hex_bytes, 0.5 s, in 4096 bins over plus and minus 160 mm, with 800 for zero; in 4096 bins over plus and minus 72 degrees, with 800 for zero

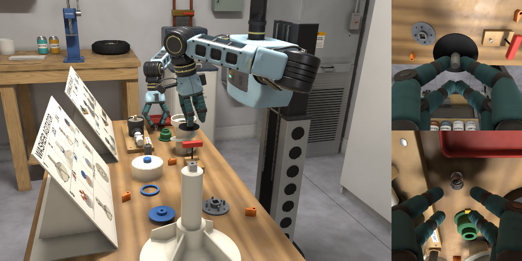R -157 520 1415, 6 98 -20, 96 0 28, 32, tips 19 -24 131, 19 24 131, -19 24 131, -19 -24 131. L 6 337 948, 20 98 5, -27 0 96, 7, tips 19 10 130, 19 -14 131, -19 -7 130, -19 4 130. Base. Camera 568, 1 37 93, 100 -2 0

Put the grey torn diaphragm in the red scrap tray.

7DD7F276C800800800BA980080E8008007F28018007F380080080D800800800800800800800FFF800800800800800800800800800800800800800800800
